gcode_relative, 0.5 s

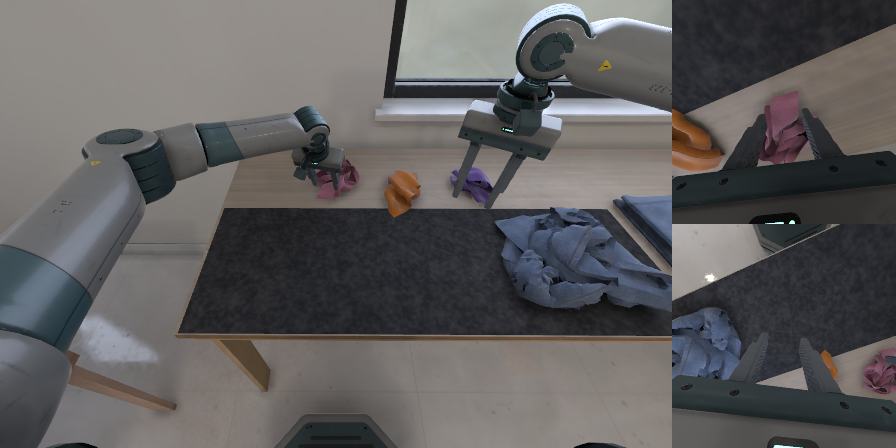R 533 -270 257, 0 0 -100, 51 86 0, 50. L 792 30 66, 36 -10 -93, 27 96 0, 56. Base. Head 0 49. Camera 135 -2 631, 66 0 -76, 0 -100 0

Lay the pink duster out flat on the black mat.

T2 G91 G1 X2.7 Y9.3 Z-37.6
